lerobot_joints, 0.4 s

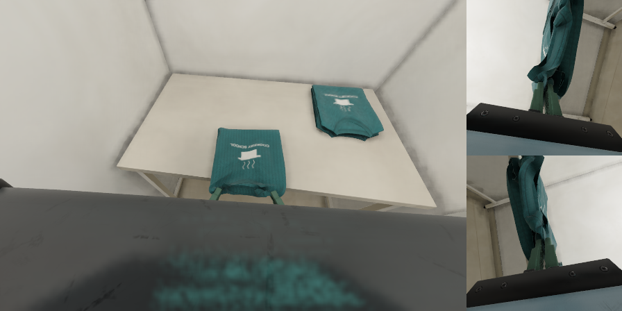R joints -17 21 -23 119 -140 -10 -124, 325 -128 828, 91 41 -7, 8 0 100, 5. L joints 45 39 -104 116 -73 -74 17, 323 70 828, 92 -38 -7, -8 0 -100, 6. Torso joints 468. Base. Camera 142 5 1373, 53 4 -85, 7 -100 0
{"right_j1.pos": -17.0, "right_j2.pos": 21.2, "right_j3.pos": -23.1, "right_j4.pos": 118.6, "right_j5.pos": -140.2, "right_j6.pos": -10.0, "right_j7.pos": -124.4, "right_grip.pos": 5, "left_j1.pos": 44.7, "left_j2.pos": 38.6, "left_j3.pos": -104.5, "left_j4.pos": 116.3, "left_j5.pos": -72.9, "left_j6.pos": -73.7, "left_j7.pos": 16.9, "left_grip.pos": 5, "t1.pos": 468.2, "forward.pos": 0.0, "left.pos": 0.0, "turn_left.pos": 0.0}

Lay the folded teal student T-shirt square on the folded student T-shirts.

{"right_j1.pos": -17.4, "right_j2.pos": 21.4, "right_j3.pos": -23.2, "right_j4.pos": 118.7, "right_j5.pos": -140.3, "right_j6.pos": -10.5, "right_j7.pos": -124.4, "right_grip.pos": 0, "left_j1.pos": 44.4, "left_j2.pos": 38.5, "left_j3.pos": -104.6, "left_j4.pos": 116.1, "left_j5.pos": -73.5, "left_j6.pos": -74.0, "left_j7.pos": 16.9, "left_grip.pos": 6, "t1.pos": 468.2, "forward.pos": 0.2, "left.pos": 0.0, "turn_left.pos": 0.0}
